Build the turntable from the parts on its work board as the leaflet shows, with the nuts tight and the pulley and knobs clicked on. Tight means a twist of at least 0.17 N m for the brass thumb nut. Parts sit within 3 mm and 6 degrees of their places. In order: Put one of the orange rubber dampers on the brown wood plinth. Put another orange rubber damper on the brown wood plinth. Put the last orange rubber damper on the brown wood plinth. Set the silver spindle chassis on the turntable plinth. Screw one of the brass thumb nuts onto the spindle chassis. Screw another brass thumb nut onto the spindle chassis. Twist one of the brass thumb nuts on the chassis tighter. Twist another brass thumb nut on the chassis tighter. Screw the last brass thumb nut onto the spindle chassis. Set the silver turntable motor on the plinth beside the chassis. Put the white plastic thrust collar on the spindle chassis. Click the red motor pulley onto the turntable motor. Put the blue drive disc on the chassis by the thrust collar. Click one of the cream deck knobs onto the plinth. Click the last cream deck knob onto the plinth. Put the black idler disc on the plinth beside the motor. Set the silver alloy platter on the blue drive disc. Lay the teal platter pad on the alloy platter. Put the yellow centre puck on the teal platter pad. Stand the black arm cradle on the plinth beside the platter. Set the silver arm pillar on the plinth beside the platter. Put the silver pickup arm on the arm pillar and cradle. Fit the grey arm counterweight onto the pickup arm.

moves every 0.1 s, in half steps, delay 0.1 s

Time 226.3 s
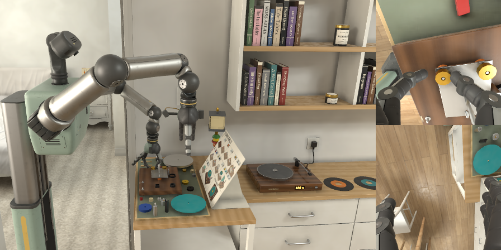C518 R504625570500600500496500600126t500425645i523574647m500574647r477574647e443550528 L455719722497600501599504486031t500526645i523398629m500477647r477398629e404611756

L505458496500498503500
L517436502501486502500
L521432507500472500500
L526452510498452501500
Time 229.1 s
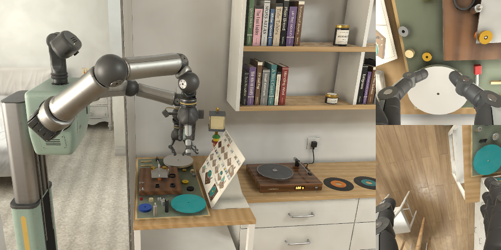C518 R504625570500600500496500600126t500425645i523574647m500574647r477574647e443549528 L494705737502600498400502492030t500525645i523398629m500477647r477398629e422612747

L525516508501428502500
L525534508503438500500
L522550508503456500500
L515550506503476500500
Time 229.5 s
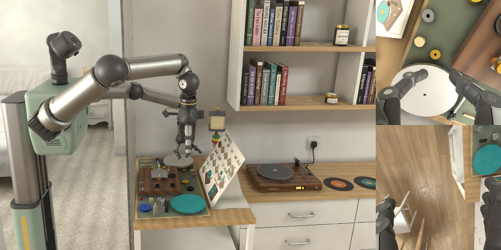C518 R504625570500600500496500600126t500425645i523574647m500574647r477574647e443550528 L500712739501600500416501446030t500525645i523398629m500477647r477398629e429615742

L507540499502492499500
L499520496
hold
hold
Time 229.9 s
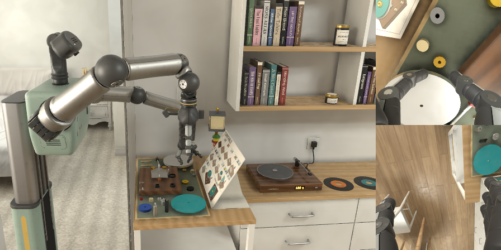C518 R504625570500600500496500600126t500425645i523574647m500574647r477574647e443550528 L502719740501600501420501440030t500525645i523398629m500477647r477398629e433620737

hold
L499520498
L500540497
L499540496
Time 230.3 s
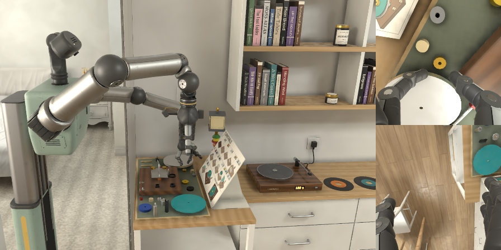C518 R504625570500600500496500600126t500425645i523574647m500574647r477574647e443550528 L502722740501600501420501440030t500525645i523398629m500477647r477398629e433621737

L498530497500500500500
L496516498
hold
L496496498
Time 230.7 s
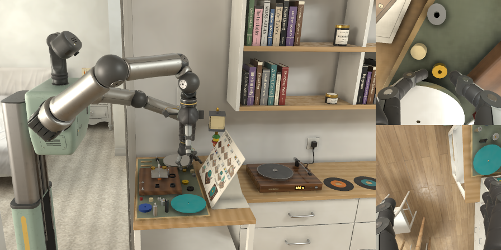C518 R504625570500600500496500600126t500425645i523574647m500574647r477574647e443550528 L502728739500600500420501440030t500525645i523398629m500477647r477398629e435625734

hold
L498500497
L498510497
L496518498
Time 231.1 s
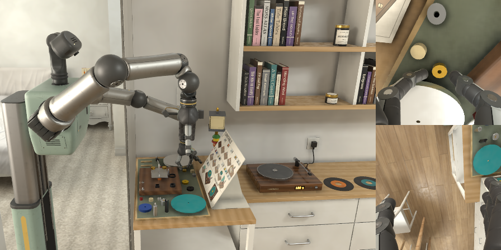C518 R504625570500600500496500600126t500425645i523574647m500574647r477574647e443550528 L502728739501600501420501440030t500525645i523398629m500477647r477398629e434625734

L496516498
L496508498
L497502500
L497500500t500499500m500502500
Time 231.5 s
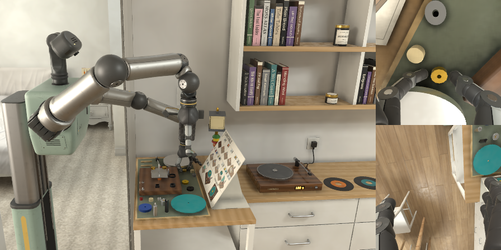C518 R504625570500600500496500600126t500425645i523574647m500574647r477574647e443550528 L502732739501600500420501440030t500525645i523398629m500477647r477398629e435627733

Lt500495500m500505500
hold
Lm500506500
Lt500495500
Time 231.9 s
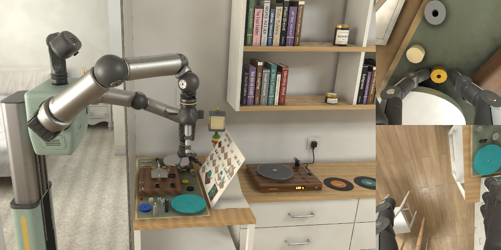C518 R504625570500600500496500600126t500425645i523574647m500574647r477574647e443550528 L501731739500600500420500440025t500524645i523398629m500481647r477398629e435627732

Lt500494500
Lt500498499
L500498500t500495498i500502502m500507497r500502502
L499478498t500493498i500506505m500510497r500504504
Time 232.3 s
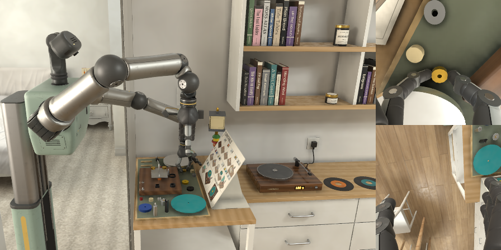C518 R504625570500600500496500600126t500425645i523574647m500574647r477574647e443550528 L501731739500600500420500440021t500522645i523398629m500483647r477398629e435627732

L496450495t500494498m500509497r500506505
L488422489i500506505r500506505e484458531
L480408478500508500500i500506505r500506505
L471422467500532500500i500507505r500506505
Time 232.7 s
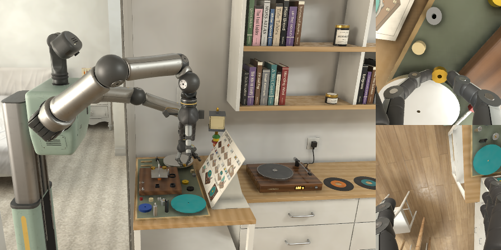C518 R504625571500600500496500600126t500425645i523574647m500574647r477574647e443550528 L501720738501600501419501441019t500521645i523404635m500484646r477404634e432622737

L468448459500554500500r500507505
L466470458498568501500i500503502r500504503
L469482461498572501500i500504502r500501501
L469492461501572502500i500504502r500501500
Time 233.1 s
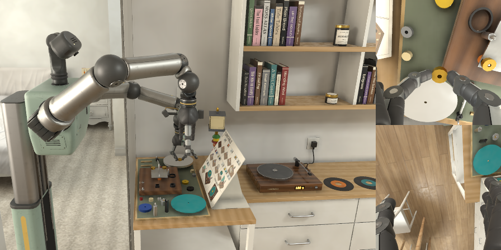C518 R504625570500600500497500600126t500425645i523574647m500574647r477574647e443550528 L494710730501600500402501479019t500521645i523410639m500484646r477409639e426615744

L469496461501572502500r500500499
L468498459500572500500i500504502e498490504
L468498459500570500500
L469498461500572500500
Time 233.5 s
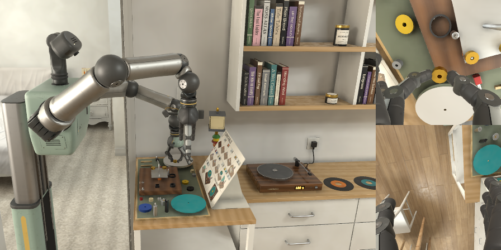C518 R504625570500600500496500600126t500425645i523574647m500574647r477574647e443550528 L488710722501600500405501532019t500521645i523415642m500484646r477413641e423613746

L468500464498572501500
L470498465498572501500
L470494465500572500500
L470494465500572500500
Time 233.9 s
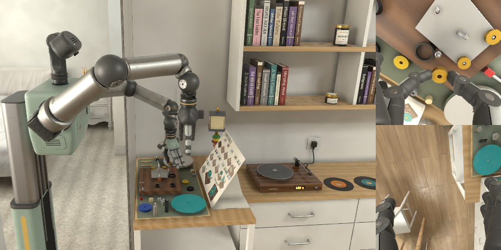C518 R504625570500600500496500600126t500425645i523574647m500574647r477574647e443550528 L481710714501600499436501577019t500521645i523416642m500484646r477414642e421612748

L470496463500572500500
L470498460500572500500e509492495
L469498458500572500500
L465498456500568500500
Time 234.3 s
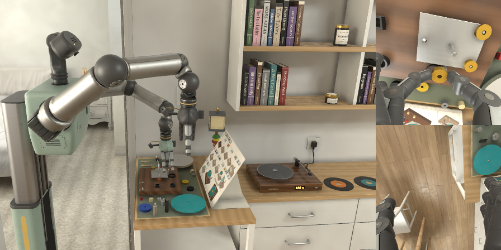C518 R504625570500600500496500600126t500425645i523574647m500574647r477574647e443550528 L475709706501600499485501599019t500521645i523416642m500484646r477414642e420611748

L462502456501564502500
L470508463500542500500
L480514472500520500500
L489510486
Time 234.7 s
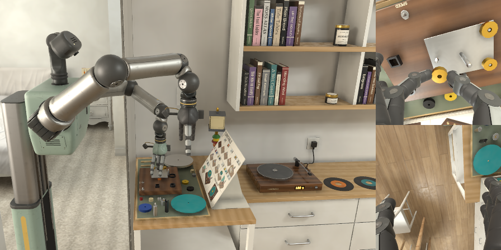C518 R504625570500600500496500600126t500425645i523574647m500574647r477574647e443550528 L469711698500600499523501597019t500521645i523416642m500484646r477414642e421612747

hold
L497498500500500500500
hold
L499498498
L496506498
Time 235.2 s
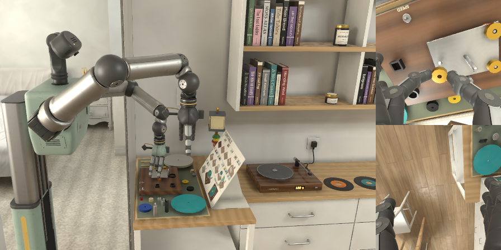C518 R504625570500600500496500600126t500425645i523574647m500574647r477574647e443550528 L468712697500600500525501597019t500521645i523416642m500484646r477414642e422612747

L496512498
L494514499
L497512500
L497510500
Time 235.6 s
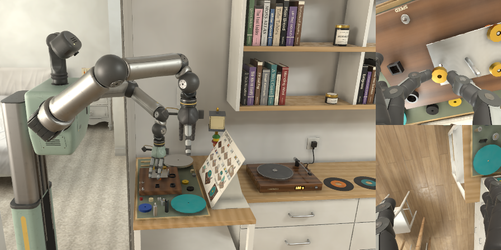C518 R504625570500600500496500600126t500425645i523574647m500574647r477574647e443550528 L468715697500600500525500597019t500521645i523416642m500484646r477414642e422613747

L497506500
L497502500
hold
L499498498
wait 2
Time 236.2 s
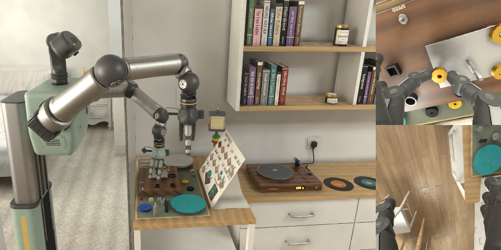C518 R504625570500600500496500600126t500425645i523574647m500574647r477574647e443550528 L468716697500600499525501597019t500521645i523416642m500484646r477414642e422614747

L497500500
hold
L497500500
L497502500
L496502498
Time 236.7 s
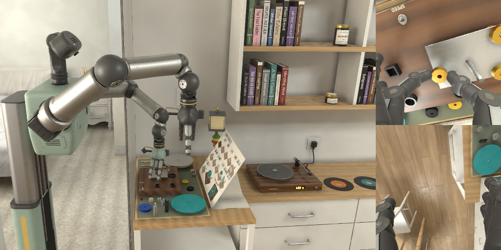C518 R504625570500600500496500600126t500425645i523574647m500574647r477574647e443550528 L468717697500600499525501597019t500521645i523416642m500484646r477414642e422614747

L496502498
L498502497
L499502498
L499502498
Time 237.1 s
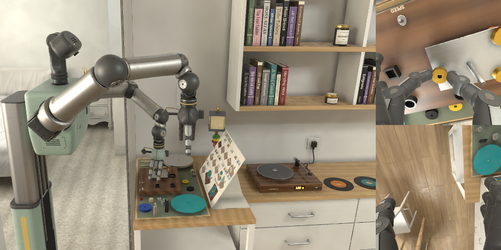C518 R504625570500600500496500600126t500425645i523574647m500574647r477574647e443550528 L467718697500600500525501597018t500521645i523416642m500485646r477414642e422615747

L499502498
hold
hold
hold
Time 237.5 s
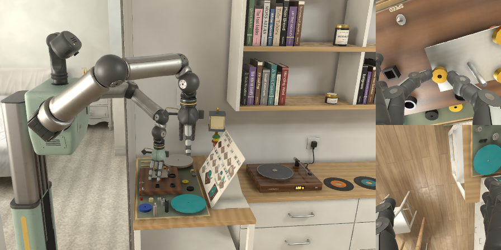C518 R504625570500600500496500600126t500425645i523574647m500574647r477574647e443550528 L467718697500600500525501597018t500521645i523416642m500485646r477414642e422615746

L499502498t500492498i500501501m500513495
L499504498500508500500t500489497i500503501m500516494r500496497
L497502500500546500500i500504502m500516493r500497498
L496500501500584500500i500504502e507490497
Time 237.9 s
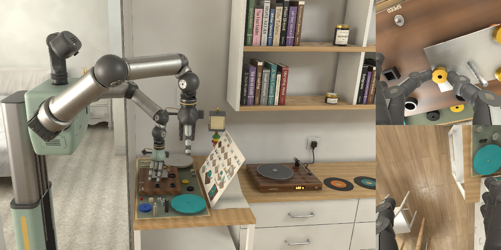C518 R504625570500600500496500600126t500425645i523574647m500574647r477574647e443550528 L467719697500600499531501595018t500521645i523418643m500485646r477414642e422616746

L496500501500604500500
L496500501500608500500
L496500501500606500500
L496500501500608500500e511490494
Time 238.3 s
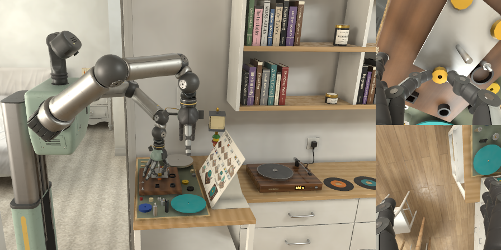C518 R504625570500600500496500600126t500425645i523574647m500574647r477574647e443550528 L467719698499600500588501547017t500521645i523421645m500485646r477414642e423614746

L497500500500608500500
L497498500500608500500t500492497i500501500m500511496r500498499
L499498498500608500500t500497499m500504499r500499500
L499500498500594500500t500501500i500499500m500499500e514488492
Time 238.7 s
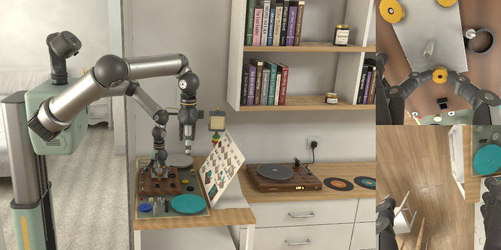C518 R504625570500600500496500600126t500425645i523574647m500574647r477574647e443550528 L467719698499600500595501469018t500521645i523422645m500486646r477413641e424611746

L499498496502520503500i500499500
L498496494503438507500t500501500
L498496494502398506500t500501500m500500499r500499500
L500496497501392502500t500503500i500499499m500497500r500498499
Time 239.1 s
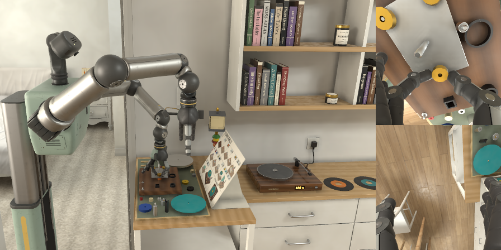C518 R504625570500600500496500600126t500425645i523574647m500574647r477574647e443550528 L467719697496600501596504472022t500523645i523421645m500483646r477414642e426611744

L499496498500392500500t500504500m500497500
L497496500500392500500m500497500e491508505
L497498500500390500500t500501500i500489494m500497500r500492495
L499498498500394500500t500497500i500477485m500501501r500485488
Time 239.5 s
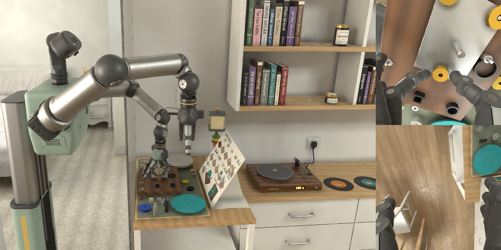C518 R504625570500600500496500600126t500425645i523574647m500574647r477574647e443550528 L467718697496600497586505551028t500526645i523420644m500480646r477412641e424613745

L499498498500394500500t500495500
L500498500500408500500t500495500m500502500e491506505
L498498501500482500500t500497499i500496497m500504498
L497500500500562500500t500495498i500501501m500509497r500497498
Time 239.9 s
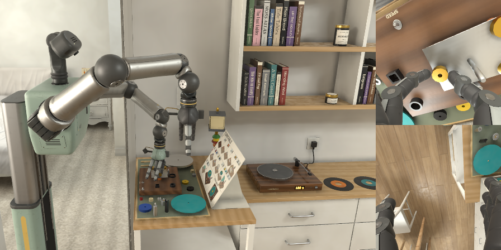C518 R504625570500600500496500600126t500425645i523574647m500574647r477574647e443549528 L468718697498600495535505594023t500523645i523398630m500481647r477402633e421615747

L498500497500600500500t500492497i500505505m500513495r500502501e520490489
L499498498500608500500t500491497i500508507m500514495r500505504
L500496497500608500500t500490497i500507506r500506505
L500496497500610500500i500506505r500507505
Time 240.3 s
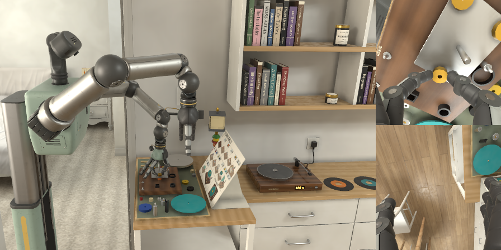C518 R504625570500600500496500600126t500425645i523574647m500574647r477574647e443550528 L467718698495600498588505548018t500521644i523404635m500485645r477404635e424613746

L500496497500610500500t500491497i500506504m500512496r500507505e522488485
L498496497500610500500t500494498i500503502m500509497r500503502
L499498496502610499500t500498499i500498499m500503499r500498498
L499498496500594497500t500501500i500496497m500500499r500495497
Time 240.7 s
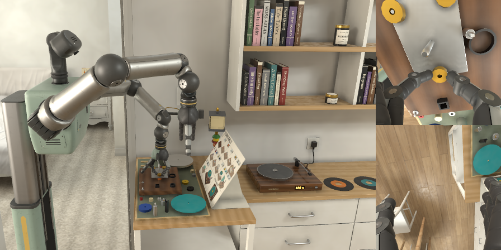C518 R504625570500600500496500600126t500425645i523574647m500574647r477574647e443549528 L467718698495600502595505468018t500521644i523410639m500484646r477410639e427611744

L498498497499518498500i500497498
L496498498500436500500t500502500m500500499r500498499e502504499
L496498498500398500500
L497498500500392500500t500502500m500499500
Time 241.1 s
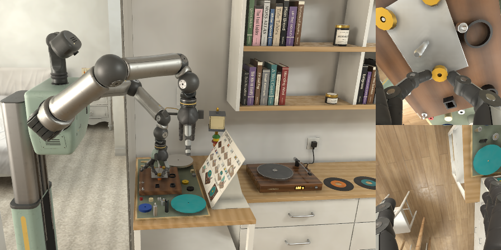C518 R504625570500600500496500600126t500425645i523574647m500574647r477574647e443549528 L467718697495600502596505472022t500522644i523407637m500483645r477405636e427611744

L497498500500390500500t500502500m500499500
L497498500500392500500e491510505
L497500500500392500500i500499499r500499499
L499500498500394500500t500499500i500492493m500499501r500491493
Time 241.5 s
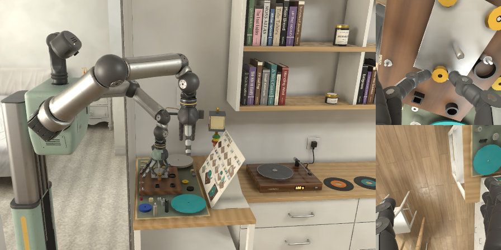C518 R504625570500600500496500600126t500425645i523574647m500574647r477574647e443550528 L467718698496600498586505551025t500524645i523406636m500481645r477406636e424613745

L499498498500392500500t500496500m500500501
L499498498500408500500i500492493e491506505
L497498500500482500500t500500501
L496498498500562500500t500497499i500497497m500506498r500498498
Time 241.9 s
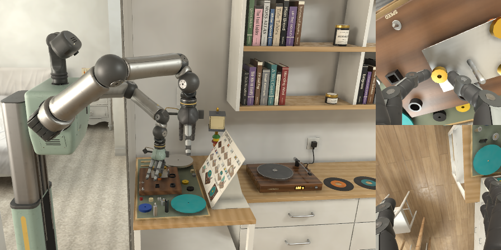C518 R504625570500600500496500600126t500425645i523574647m500574647r477574647e443549528 L467719698498600495534505594023t500522645i523401633m500481646r477400631e421615747

L498498497500602500500t500494498i500501500m500511496r500502502e520490489
L500498497500608500500t500489496i500504503m500516494r500505504
L500498497500610500500i500505504m500513495r500507505
L498498497500610500500i500504503r500507505
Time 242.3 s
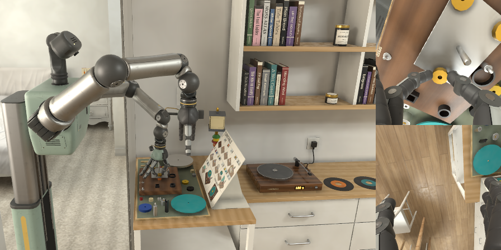C518 R504625570500600500496500600126t500425645i523574647m500574647r477574647e443550528 L467719698495600498588505548018t500521644i523407637m500485645r477403634e424613746

L498498497500610500500m500513496r500507505e520488487
L498496494500608500500t500493498i500501501m500510497r500504503
L498496494500606500500t500497499i500499499m500503499r500499500
L498496494500594500500t500501500m500500499r500496497
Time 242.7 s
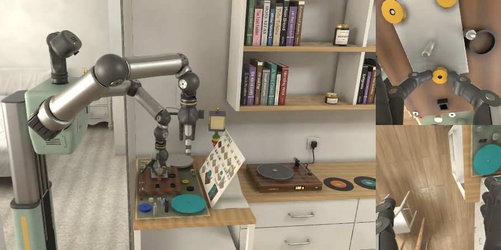C518 R504625570500600500496500600126t500425645i523574647m500574647r477574647e443549528 L467719698495600502595505469019t500521644i523410639m500485646r477410639e427611744

L498496494499520498500m500499500
L498496497499440498500t500501500i500499500e500502500
L499498498500400500500t500501500i500501501m500500499
L499498498500392500500t500502500i500499500
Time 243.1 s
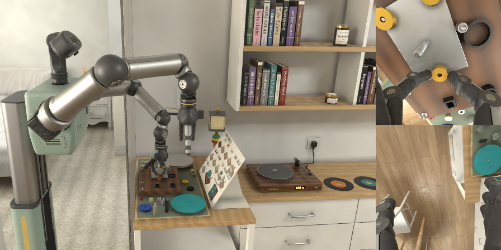C518 R504625570500600500496500600126t500425645i523574647m500574647r477574647e443549528 L467718698495600501596505472022t500523644i523408638m500483646r477406636e427611744

L499498498500392500500t500501500
L497498500500390500500i500499499
L497498500500392500500e489508506
L497498500500392500500i500488490m500498502r500491493
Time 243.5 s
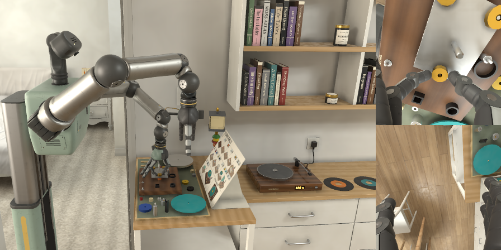C518 R504625570500600500496500600126t500425645i523574647m500574647r477574647e443550528 L467718698496600497586505551023t500524645i523410639m500483645r477406636e424613745

L499498498500394500500t500496501m500499502
L497498500500398500500t500497500m500503500r500494495
L497498500500436500500t500492498i500496497m500511496r500501501
L499498498500478500500t500489496i500502501m500516494r500506505
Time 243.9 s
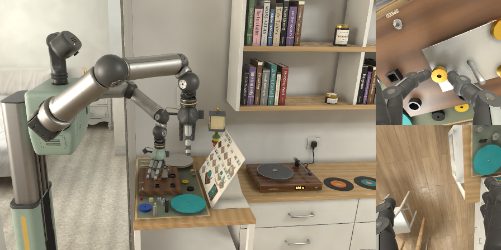C518 R504625570500600500496500600126t500425645i523574647m500574647r477574647e443550528 L467718698499600495528505596021t500522645i523402633m500483646r477399630e421615747

Lt500491496i500505504m500513495r500508506
L499498498t500491497i500506505r500508506
L499498498500508500500i500507505m500512496r500507505
L499498498500544500500r500507504e511494494
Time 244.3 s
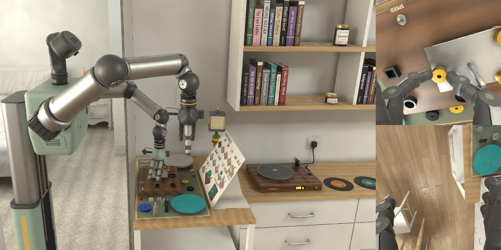C518 R504625570500600500496500600126t500425645i523574647m500574647r477574647e443550528 L467719698499600495525505597018t500520644i523407637m500484645r477407637e421616747

L499498498500586500500r500507504
L499500498500604500500i500504502r500506504
L499500498500608500500t500492498i500504502m500511496r500507504e521488488
L499498498502610499500t500493498i500504502r500505503
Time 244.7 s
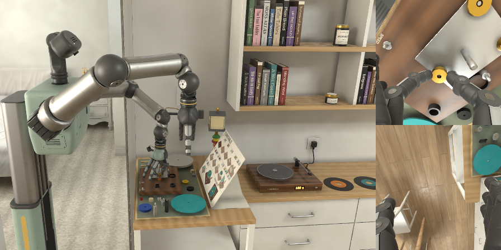C518 R504625570500600500496500600126t500425645i523574647m500574647r477574647e443549528 L467719698496600497577505564018t500520644i523413641m500484645r477415642e423614746

L499498498502608499500i500505502m500510497r500502501
L496498498500606500500i500505502r500501500
L496498498500610500500t500495499i500503501m500507498e517488489
L495500497500610500500t500498499i500498499m500503499
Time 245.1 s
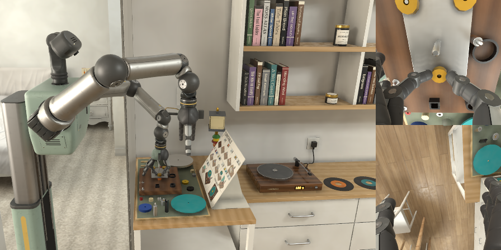C518 R504625570500600500496500600126t500425645i523574647m500574647r477574647e443550528 L467719698495600501599505489018t500520644i523419643m500484646r477419644e426612744

L496498495500594500500t500500499i500496498m500499500r500499500
L495498497500520500500t500501500
L496498498500438500500m500499500
L497500500500398500500t500501500i500499500m500499500e494506505
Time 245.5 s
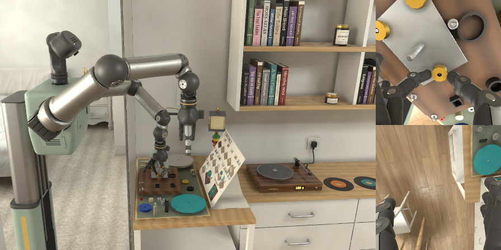C518 R504625570500600500496500600126t500425645i523574647m500574647r477574647e443549528 L467718697496600502589505455021t500522644i523416642m500483646r477418644e428610743

L497500500500394500500t500502500m500498500
L499498498500392500500
L499498498500392500500
L499498498500392500500
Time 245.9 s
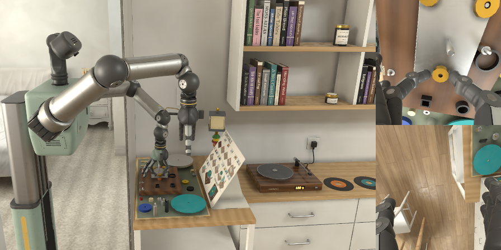C518 R504625570500600500497500600126t500425645i523574647m500574647r477574647e443550528 L467719697495600498595505532025t500524645i523415642m500481646r477418644e425612745

L499498498500392500500t500499500i500482487r500479485
L499498498500392500500t500501500m500499500e489506506
L500498500500406500500t500497499i500487490m500504499r500485489
L497498500500482500500t500493498i500499499m500510497r500499499
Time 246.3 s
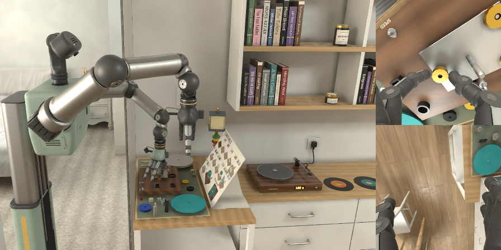C518 R504625570500600500496500600126t500425645i523574647m500574647r477574647e443550528 L467719697498600496543505590026t500524645i523400632m500481646r477401632e422615747

L497498500500562500500t500489497i500505504m500515495r500505504
L499496498500600500500t500501501i500498498m500498501r500498498
L499496498500608500500t500498500i500498499m500503500r500498498e521484488
L499496498500610500500t500494498i500503502m500509497r500502502
